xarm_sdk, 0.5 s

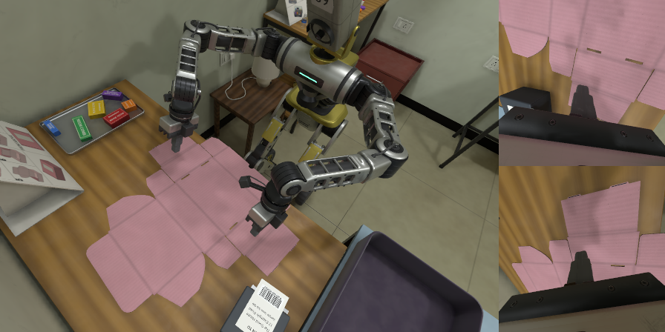R 590 -170 857, 30 -2 -95, -95 2 -30, 0. L 630 197 855, 31 -3 -95, -95 7 -31, 0. Base. Camera 869 283 1500, -50 -30 -82, -64 76 11
right.set_servo_cartesian([589.5, -169.5, 857.3, -162.7, -0.6, -91.2])
right.set_gripper_position(0)
left.set_servo_cartesian([629.8, 196.5, 855.3, -162.0, -0.2, -94.5])
left.set_gripper_position(0)
base.move(0.0, 0.0, 0.0)

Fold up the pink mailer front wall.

right.set_servo_cartesian([597.0, -171.6, 854.1, -162.0, -0.1, -94.5])
left.set_servo_cartesian([629.5, 196.2, 854.2, -162.1, -0.2, -94.5])
